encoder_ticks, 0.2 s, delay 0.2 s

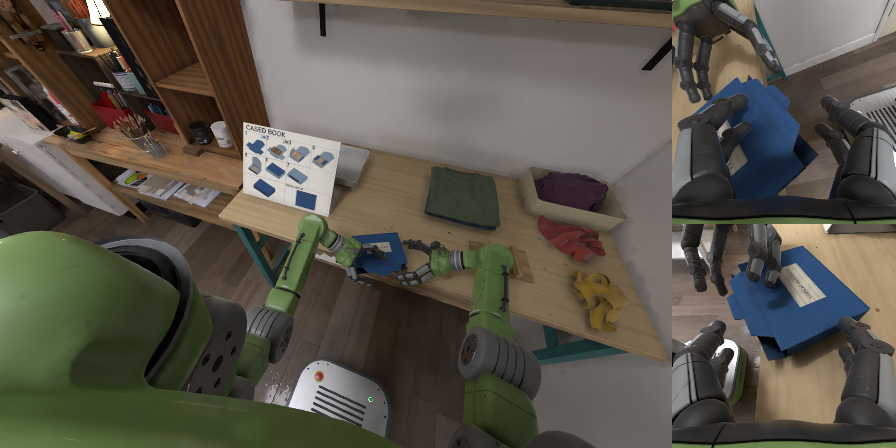R joints 10 0 61 19 91 -114 24, 535 -73 37, 0 82 -57, 100 0 0, 125, tips 19 -72 145, 18 69 147, -18 76 144, -18 -72 145. L joints 4 -21 57 56 92 -116 16, 462 24 44, 2 -81 -59, -92 21 -32, 80, tips 18 48 147, 18 -48 147, -18 -48 147, -18 47 147. Torso joints 717. Base. Camera 103 25 736, 57 21 -79, 34 -94 0
2164,2048,2748,2268,3087,756,2317,125,19,-72,145,18,69,147,-18,76,144,-18,-72,145,2099,1812,2702,2690,3100,733,2225,80,18,48,147,18,-48,147,-18,-48,147,-18,47,147,717,0,0,2048

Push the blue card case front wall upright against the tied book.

2148,2203,2639,2218,3077,700,2309,126,19,-90,137,18,90,137,-18,90,136,-18,-90,137,2099,1804,2724,2674,3098,734,2226,81,18,48,147,18,-48,147,-18,-48,147,-18,48,147,714,0,0,2048
